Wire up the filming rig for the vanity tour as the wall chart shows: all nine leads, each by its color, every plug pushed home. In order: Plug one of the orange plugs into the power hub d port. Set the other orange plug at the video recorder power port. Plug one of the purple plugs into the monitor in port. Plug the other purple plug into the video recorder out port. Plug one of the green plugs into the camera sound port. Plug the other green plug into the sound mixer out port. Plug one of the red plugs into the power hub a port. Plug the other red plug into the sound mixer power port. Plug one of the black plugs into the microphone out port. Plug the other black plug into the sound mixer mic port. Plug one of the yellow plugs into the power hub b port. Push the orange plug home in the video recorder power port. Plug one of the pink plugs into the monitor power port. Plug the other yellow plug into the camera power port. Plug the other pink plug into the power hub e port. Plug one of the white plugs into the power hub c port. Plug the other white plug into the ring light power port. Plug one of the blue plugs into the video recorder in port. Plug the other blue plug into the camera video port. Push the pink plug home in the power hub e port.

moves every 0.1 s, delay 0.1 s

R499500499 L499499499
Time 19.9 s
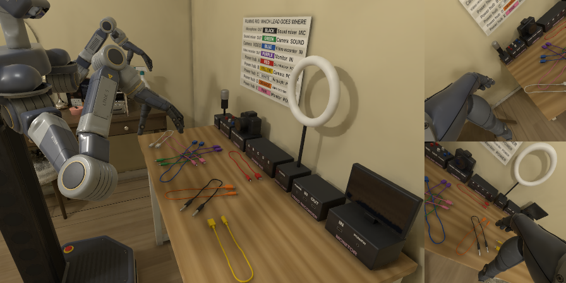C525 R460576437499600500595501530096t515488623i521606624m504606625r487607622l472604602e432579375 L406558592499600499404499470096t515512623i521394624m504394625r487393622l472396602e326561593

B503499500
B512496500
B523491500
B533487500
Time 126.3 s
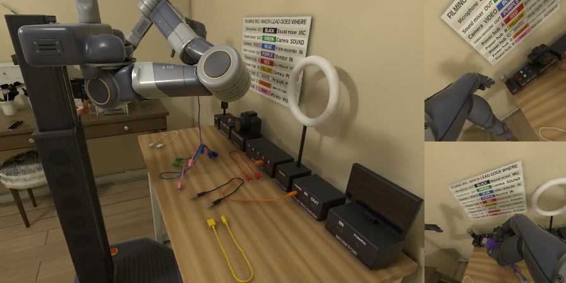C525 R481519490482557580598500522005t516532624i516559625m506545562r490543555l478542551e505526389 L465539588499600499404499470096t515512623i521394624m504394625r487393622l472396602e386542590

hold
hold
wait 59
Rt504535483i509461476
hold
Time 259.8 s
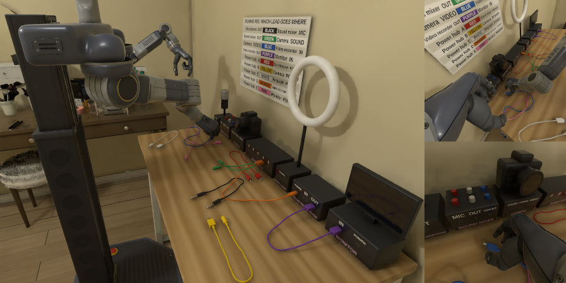C525 R499636564510587549595506470022t515521624i515572625m506544574r490540566l479539559e476560478 L462562587491594467403498523032t515486624i515421625m506457575r490460566l479461559e382554587

R499508499
R500504498
hold
hold
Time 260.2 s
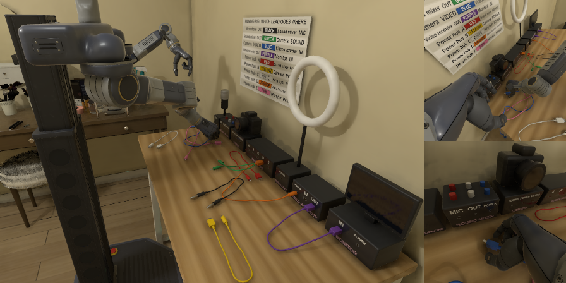C525 R499638564510587549595505470022t515521624i515572625m506544574r490540566l479539559e474561478 L462562587491594467403498523032t515486624i515421625m506457575r490460566l479461559e382554587

hold
Rt500504500i500496500
R499499499t500505500i500495500
Rt500505500i500495500
Rt500504500i500495500
Rt500504500i500495500
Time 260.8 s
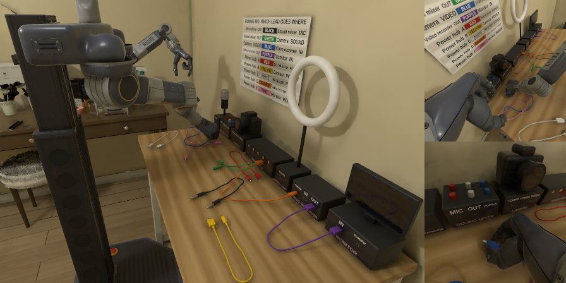C525 R499638565510587549595505470014t515526624i516567626m506544574r490540566l479539559e474561478 L462562587491594467403498523032t515486624i515421625m506457575r490460566l479461559e382554587

Ri500495500
Rt500504500i500495500
Rt500504500i500494500
Ri500494500
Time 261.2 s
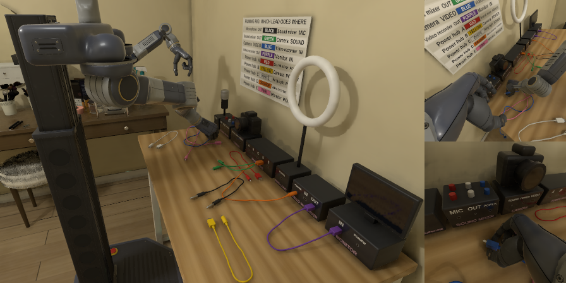C525 R499639565510587549595505470007t515530624i516561626m506544574r490540566l479539559e474561478 L462562587491594467403498523032t515486624i515421625m506457575r490460566l479461559e382554587

Rt500504500i501494500
Rt500504500
Rt501513496i503485495m500500499r500501499l500500499
Rt502527488i505472485m500500497r500500497l501500497
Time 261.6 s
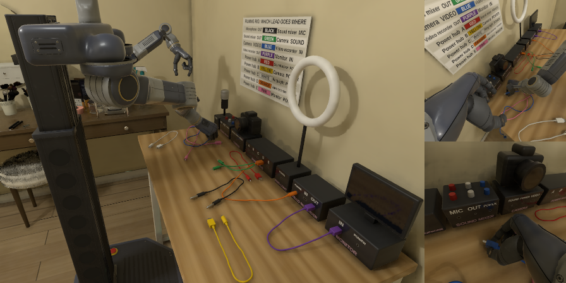C525 R499638565510587549595505470003t516532625i516557626m506544574r490540566l479539559e474561478 L462562587491594467403498523032t515486624i515421625m506457575r490460566l479461559e382554587

Rt505538480i508463476
Ri507464477m500500497r500500497
Rt506538480i507463477m500500497r500500497l500500498
Rm500500497r500500497l500500498
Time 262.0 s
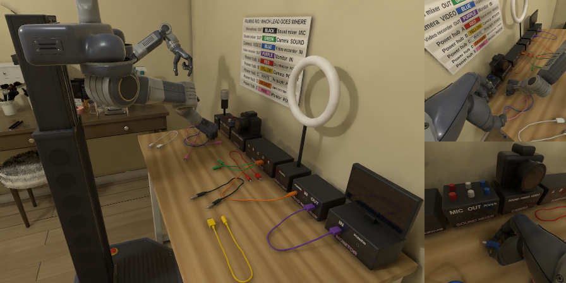C525 R499639565510587549595505470000t515534624i516555625m506544570r490540563l479539556e474561478 L462562587491594467403498523032t515486624i515421625m506457575r490460566l479461559e382554587

Ri508463477m500500497r500500497l500501498
Rt506537481m500500497r500500497l501501498
hold
Rt507537481m500500497r500501498l500501498
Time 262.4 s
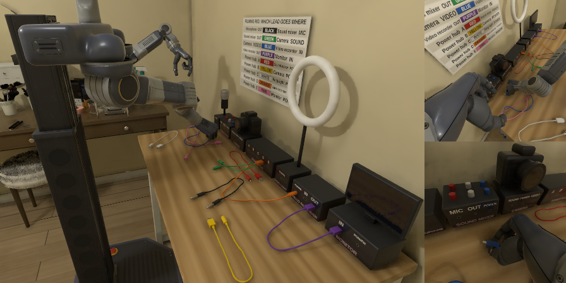C525 R499639565510587549595505470000t514535624i516556625m506544566r491540558l479540553e474561478 L462562587491594467403498523032t515486624i515421625m506457575r490460566l479461559e382554587

hold
hold
R499489496m500501498r499501499l500501499
R498479493
R497476490500503500500
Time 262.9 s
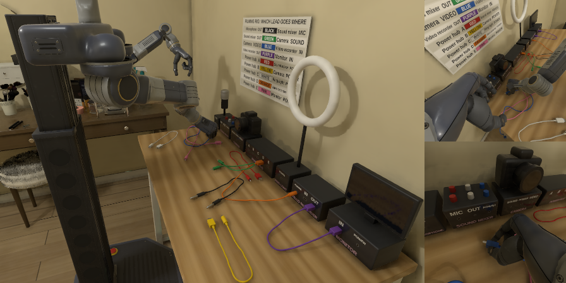C525 R499634563511587549595505470000t515535624i516556625m506545563r490541557l479542552e478558477 L462562587491594467403499523032t515486624i515421625m506457575r490460566l479461559e382554587

R494479488499508500500r500501499l500500499
R492483486498513500500
R490487484498516500500
R489491482498517501500
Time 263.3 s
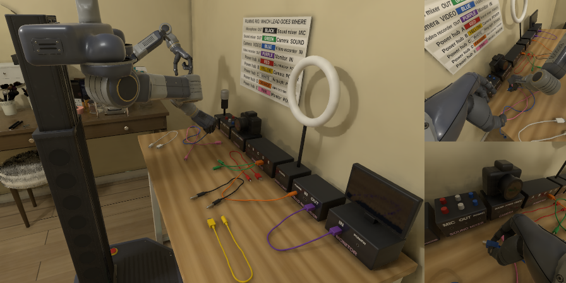C525 R496627557519588544588505453001t515535624i516556625m506545563r490542556l478542551e478554478 L462562587491594467403499523032t515486624i515421625m506457575r490460566l479461559e382554587

R489492481498518501500
R488492480498518500500
R487492479498518500500
R485494478498518500500
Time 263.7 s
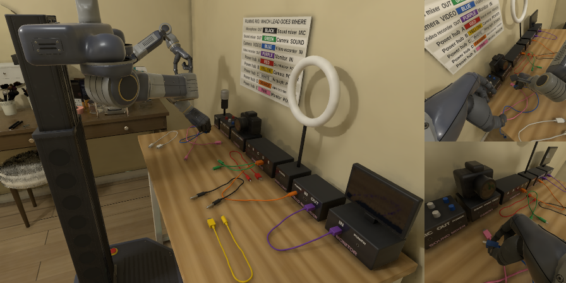C525 R491623549529589535572504431001t515535624i516556625m506545563r490542556l478542551e474554480 L462562587491594467403498523032t515486624i515421625m506457575r490460566l479461559e382554587

R485495477497518501500
R486497476497518501500
R487498476498518500500
R488498477498517500500
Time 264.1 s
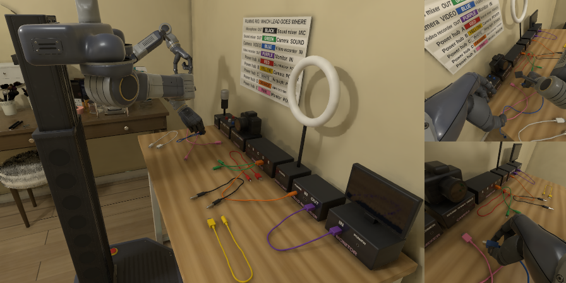C525 R485622539537590523550502414001t515535624i516556625m506545563r490542556l478542551e472555481 L462562587491594467403498523032t515486624i515421625m506457575r490460566l479461559e382554587

R489498478498517501500
R489499479499518501500
R488499479500518501500t508537480r500501499
R488499478500518501500
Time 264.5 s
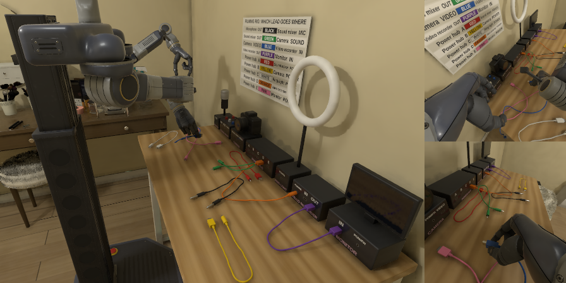C525 R480622530540591511526501403001t515535624i516556625m506545563r490542556l478542551e472557481 L462562587491594467403498523032t515486624i515421625m506457575r490460566l479461559e382554587

R489500478500518501500e503500498
R489500478500518501500e504492499
R490499478500518501500e507489499
R490499478500518501500e510491497
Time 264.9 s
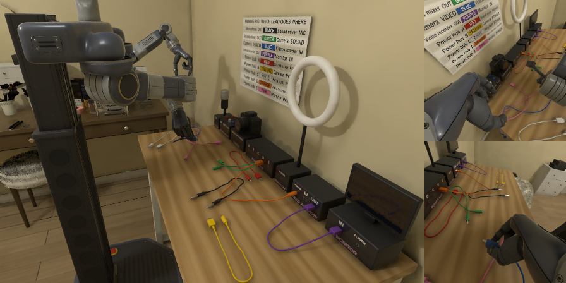C525 R475622520541591500498501400001t517535624i516556625m506545563r490543556l478542550e475554479 L462562587491594467403498523032t515486624i515421625m506457575r490460566l479461559e382554587

R491499477500518502500e513494494
R491498477500518502500
R491499476500518501500e515498490
R491500475500517501500t503536481e516495489
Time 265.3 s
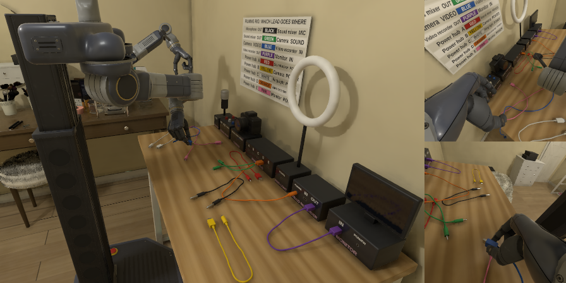C525 R471621510538592489471501404000t519535624i516556625m506545563r490543556l478542550e482553475 L462562587491594467403498523032t515486624i515421625m506457575r490460566l479461559e382554587

R492500475500518502500e518494486
R493499474500518502500e519491485
R494499472500518501500e520487484
R494500470500518501500e521485481
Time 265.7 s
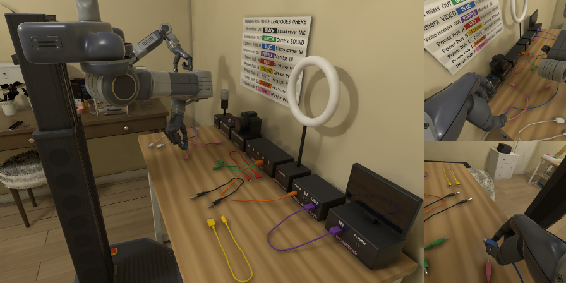C525 R468621499532593480446501416000t519535624i516556625m506545563r490543556l478542550e490548468 L462562587491594467403498523032t515486624i515421625m506457575r490460566l479461559e382554587

R495501468500518501500
R496501466500518500500e523496471
R498502464500518500500t501536481
R500503462500518500500
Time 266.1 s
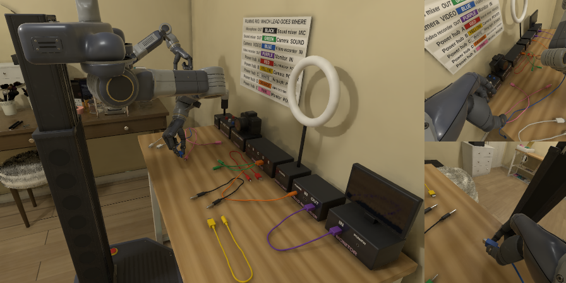C525 R467622484526593472425501434000t519535624i516556625m506545563r490543556l478542550e501545455 L462562587491594467403499523032t515486624i515421625m506457575r490460566l479461559e382554587

R500503461500518501500
R500502463500516501500
R501501466500514500500
R501501472500512500500
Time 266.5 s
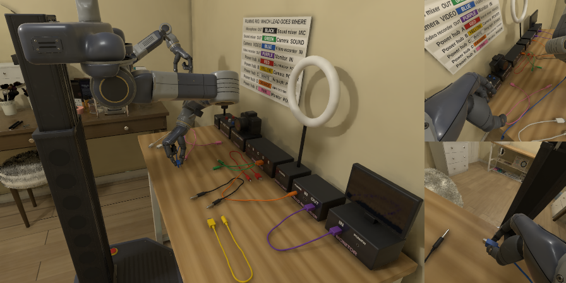C525 R467623468518593467411501454000t518535624i516556625m506545563r490543556l478542550e509545437 L462562587491594467403499523032t515486624i515421625m506457575r490460566l479461559e382554587

R500501479500509500500e506505472
R500500488
R500500496499501500500
hold
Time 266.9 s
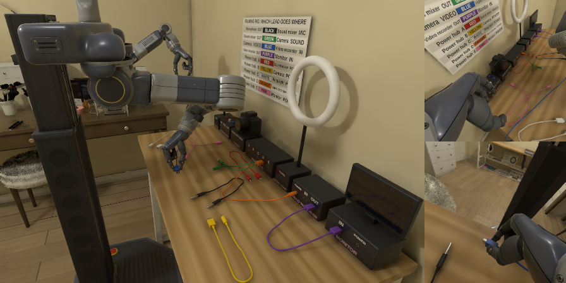C525 R467624462515593465408500462000t518535624i516556625m506545563r490543556l478542550e510546429 L462562587491594467403499523032t515486624i515421625m506457575r490460566l479461559e382554587

hold
hold
Rt500536481i508462476
hold
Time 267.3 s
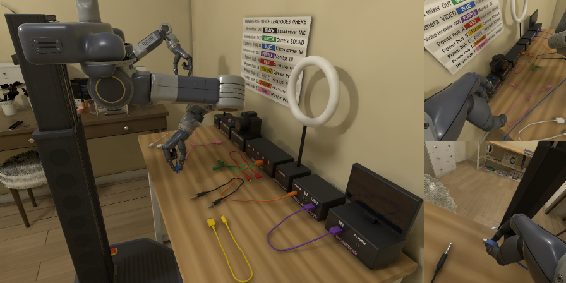C525 R467624462515592465408500462000t518535624i516556625m506545563r490543556l478542550e510547430 L462562587491594467403498523032t515486624i515421625m506457575r490460566l479461559e382554587

hold
R500500499
hold
Rt507535482
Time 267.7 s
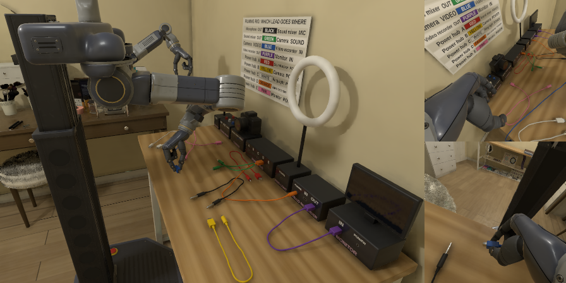C525 R467624463515592465408500462000t510536623i517556626m506545563r490543556l478542550e510547430 L462562587491594467403498523032t515486624i515421625m506457575r490460566l479461559e382554587

R499500498
Rt513534483
hold
Rt515534483
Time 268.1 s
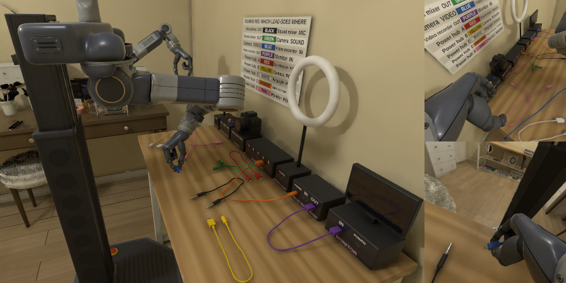C525 R467624462515592465408500462000t508537622i517555625m506545563r490543556l478542550e510547430 L462562587491594467403498523032t515486624i515421625m506457575r490460566l479461559e382554587

hold
hold
Rt516535482i508463476
hold
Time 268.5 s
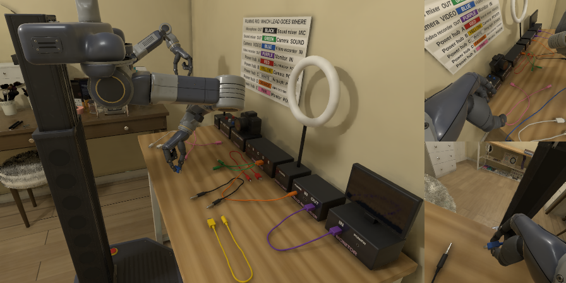C525 R467624462515592465408500462000t509536623i517555625m506545563r490543556l478542550e510547430 L462562587491594467403498523032t515486624i515421625m506457575r490460566l479461559e382554587

hold
hold
hold
Ri509463478
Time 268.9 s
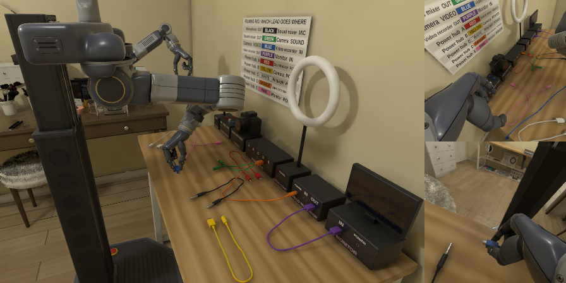C525 R467624462515592465408500462000t519535624i516555625m506545563r490543556l478542550e510547430 L462562587491594467403498523032t515486624i515421625m506457575r490460566l479461559e382554587

hold
Rt502536481i509463477
hold
Rt497534482i509462476
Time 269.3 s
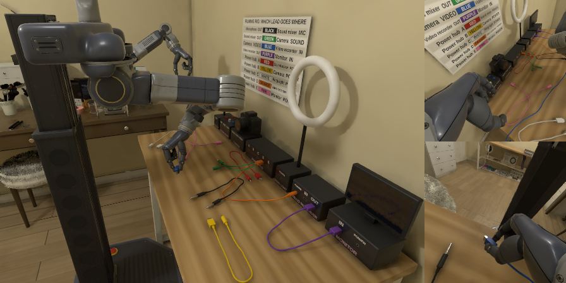C525 R467624462515592465408500462000t524537623i516556626m506545563r490543556l478542550e510547430 L462562587491594467403498523032t515486624i515421625m506457575r490460566l479461559e382554587

hold
hold
Rt496534483
hold
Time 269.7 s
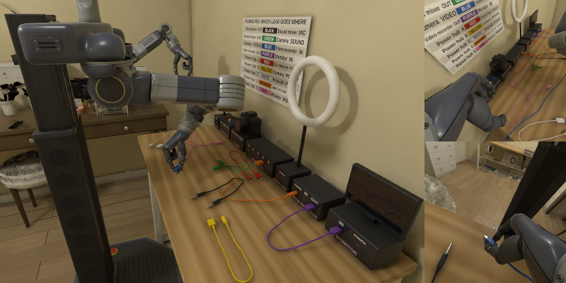C525 R467624462515592465408500462000t524536623i516556626m506545563r490543556l478542550e510547430 L462562587491594467403498523032t515486624i515421625m506457575r490460566l479461559e382554587

hold
Rt496534482i509461475
hold
Rt495534482
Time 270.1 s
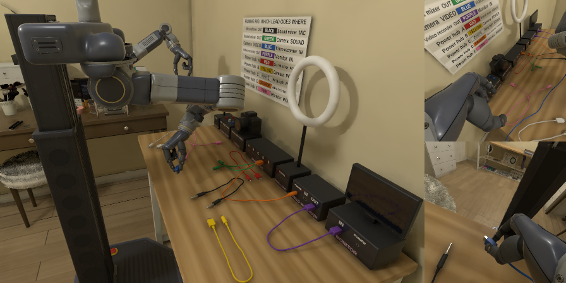C525 R467624462515592465408500462000t523536623i516556626m506545563r490543556l478542550e510547430 L462562587491594467403498523032t515486624i515421625m506457575r490460566l479461559e382554587

hold
hold
hold
Rt497534483
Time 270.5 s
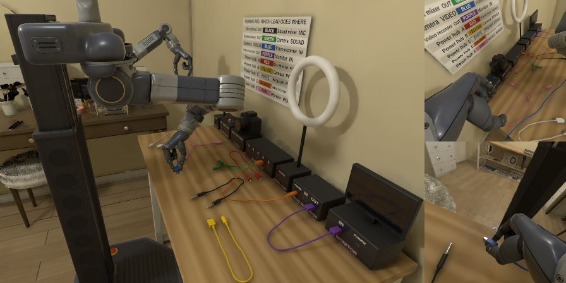C525 R467624462515592465408500462000t519536624i516556626m506545563r490543556l478542550e510547430 L462562587491594467403498523032t515486624i515421625m506457575r490460566l479461559e382554587

hold
hold
hold
hold
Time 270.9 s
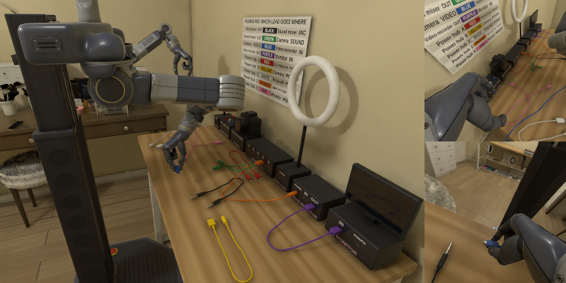C525 R467624462515592465408500462000t512535624i516556626m506545563r490543556l478542550e510547430 L462562587491594467403498523032t515486624i515421625m506457575r490460566l479461559e382554587

hold
Rt509535483
Rt513534483
hold
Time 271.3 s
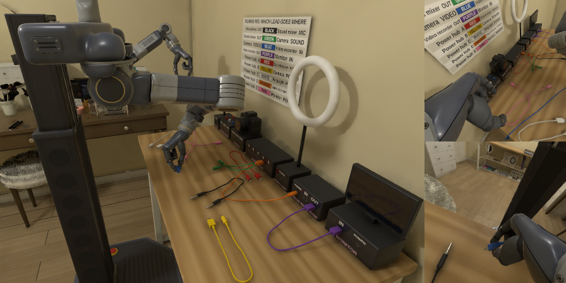C525 R467624462515592465408500462000t504537622i517552625m506545563r490543556l478542550e510547430 L462562587491594467403498523032t515486624i515421625m506457575r490460566l479461559e382554587

Rt519535482i508465477
hold
Rt522535482i507468478
Rt523536482i507468479
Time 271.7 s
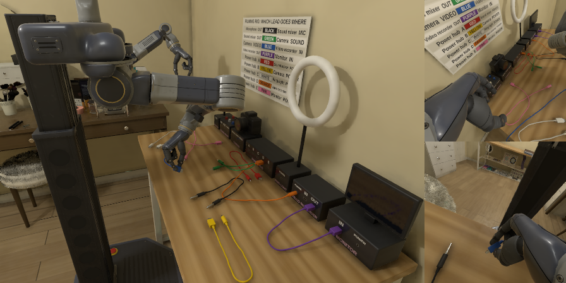C525 R467624462515592465408500462000t502536622i517551624m506545563r490543556l478542550e510547430 L462562587491594467403498523032t515486624i515421625m506457575r490460566l479461559e382554587

hold
Rt525536481
hold
hold
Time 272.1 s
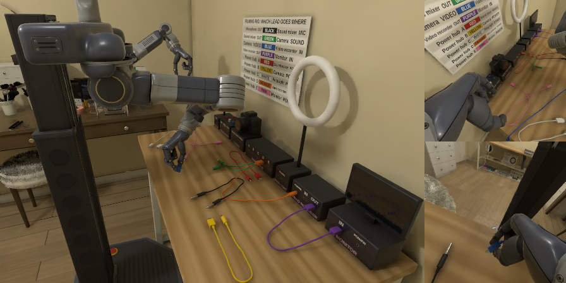C525 R467624462515592465408500462000t503536622i518551624m506545563r490543556l478542550e510547430 L462562587491594467403498523032t515486624i515421625m506457575r490460566l479461559e382554587

Rt526537480i507469479
hold
hold
hold
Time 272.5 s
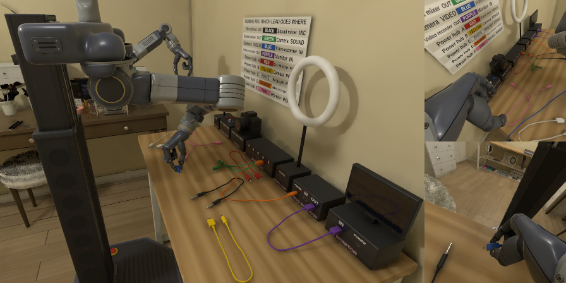C525 R467624462515592465408500462001t516533624i517554625m506545563r490543556l478542550e510547430 L462562587491594467403498523032t515486624i515421625m506457575r490460566l479461559e382554587

Rt512539479i508467480
Rt499536481
R501501493501500500500t485525487i507470480
R503502483501501499500t486505500i502490494
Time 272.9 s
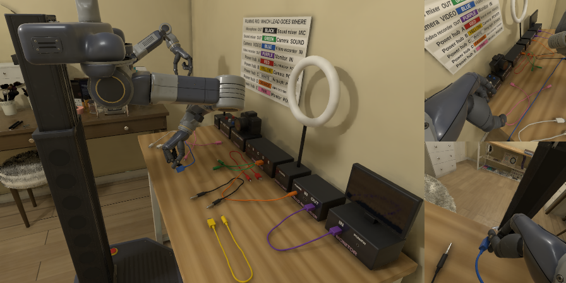C525 R467624461515593465408500462000t533563609i521532614m506545563r490543556l478542550e510546428 L462562587491594467403499523032t515486624i515421625m506457575r490460566l479461559e382554587

R506504471501502498500t487504500
R509505462501502498500t482476514i496519510m500499511r500497511l501497509
R510504457501503498500t482474515i497515508
R511504457501503497500t482474513m500499509
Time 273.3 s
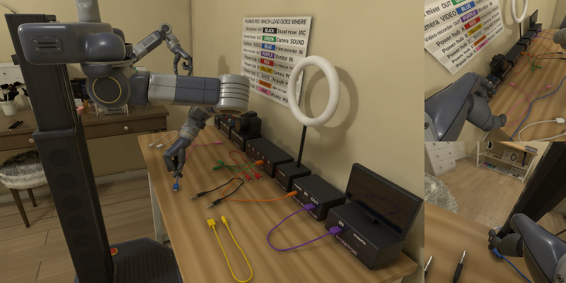C525 R471626446516593466406504465000t531557616i518544623m506543571r490540564l479539557e511543413 L462562587491594467403499523032t515486624i515421625m506457575r490460566l479461559e382554587

R512505457501503497500t484483508e496490457
R513505457501503498500m500500501
R513504457501502497500
R511504457501501495500t487493504 L499499498500500500500
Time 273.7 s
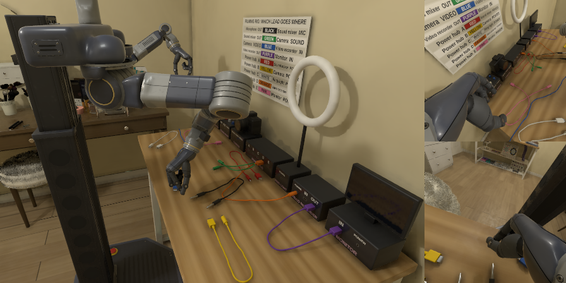C525 R477628427519592467405509469000t528550621i517548625m506543574r490540566l479539559e508538395 L462562587491594467403499523032t515486624i515421625m506457575r490460566l479461559e382554587

R510505457502501494500t489499500i502492497m500500499r500500499l500500499
R510503457502501492500t490506497i503485493m500500497r500500497l500501498e482484462
R510502457502500491500l500500497e476490456
R510503458503500491500t490509496i503484492m500500497r500500497l500500498e469495453
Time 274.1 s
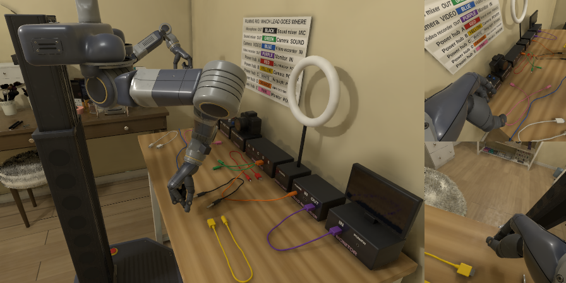C525 R482630408529591470407520470000t528551620i518545623m506544572r490540564l479539558e500531377 L462562587491594467403499523032t515486624i515421625m506457575r490460566l479461559e382554587

R511503459503500491500t493527483i507469478m500500497r500500497l500500498e463498453
R513501458502500491500m500500497r500500497l501501498e457499454
R513501458502500490500t493525484i507471480m500500497r500500497l501501498e453498458
R512502458503499489500t492523486i506474482m500500497r500500497l501501498e448499463
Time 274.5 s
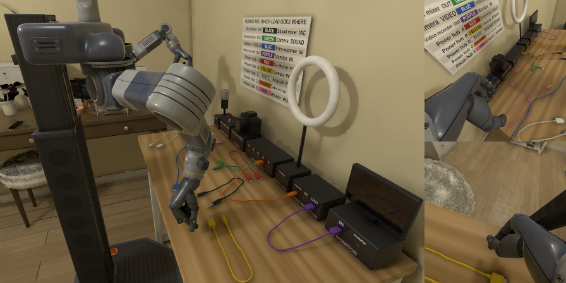C525 R488631390542587474410534472000t530554618i519540621m506544568r490540561l479540555e480531356 L462562587491594467403499523032t515486624i515421625m506457575r490460566l479461559e382554587

R511504458504499488500m500500497l500500498e440502466
R512507459504499486500i506474481m500500497r500501497l500500498e441502473
R512508461504498486500t488505498i502491495m500501498r500501499l500501499
R511507464504498487500t492523486i506474481r500502499l500501499 L500499500
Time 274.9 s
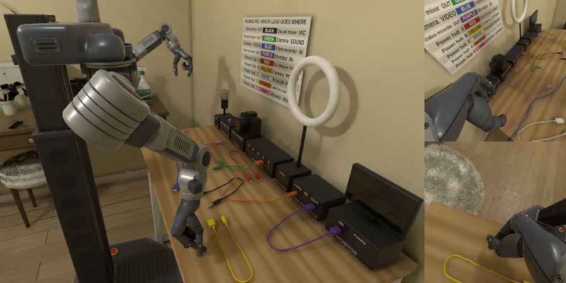C525 R494633372559578480420553473000t529553619i518541622m506544565r490541558l479540552e456530345 L462562587491594467403499523032t515486624i515421625m506457575r490460566l479461559e382554587

R509507470503499489500t492524485i506473481m500501499
R508506477503499491500r499501499l500501499
R505504486502499495500m500500499r499501499e491495499
Rm500500499r499501498
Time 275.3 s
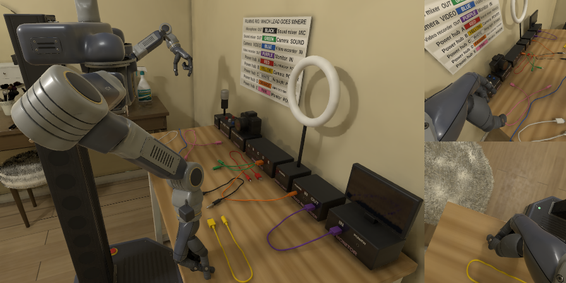C525 R498636362569571484428564474000t530555618i519540621m506545564r490542557l479542552e446528343 L462562587491594467403499523032t515486624i515421625m506457575r490460566l479461559e382554587

R500499500500500499500t491522486r500501499l500500499
R499499500
hold
hold
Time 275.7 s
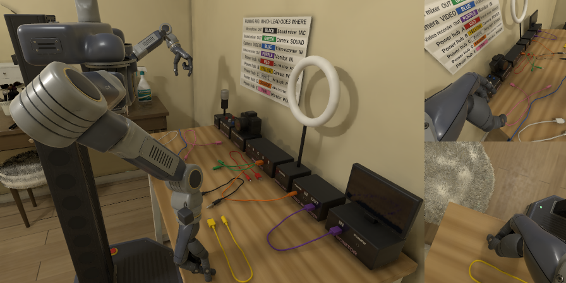C525 R498636362569570484428565474000t530555618i519540621m506545563r490543556l478542551e446528343 L462562587491594467403499523032t515486624i515421625m506457575r490460566l479461559e382554587

hold
R499500500
R499500501
hold
